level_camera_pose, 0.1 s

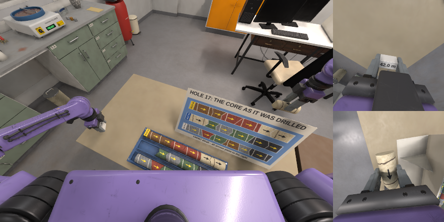R 611 463 315, -3 100 -9, -36 -10 -93, 45. L -380 609 262, -1 100 0, 15 0 -99, 46. Base. Head 0 59. Camera 696, 0 86 51, 100 0 0
R653616329497600491464490407045 L405652316499600500515500401046 B500500500 E500500

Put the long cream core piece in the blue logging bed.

R648596328498599490474490404034 L405652315499600500515500401034
